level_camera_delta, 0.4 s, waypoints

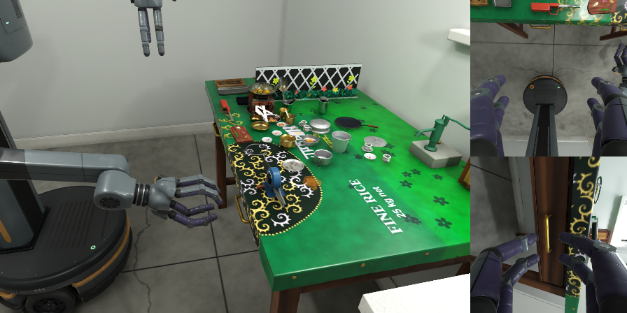R -61 583 655, 93 32 18, 31 -95 6, 38, tips 22 -29 175, 22 28 175, -22 28 175, -22 -28 175. L -266 248 1062, 0 100 0, 20 0 -98, 151, tips 22 88 176, 22 -88 176, -22 -88 176, -22 88 176. Camera 1268, 0 54 84, 100 0 0

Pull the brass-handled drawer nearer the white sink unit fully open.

R558525511502500491485t500509500i500490499m500490499r500510499 L501500500500500500500
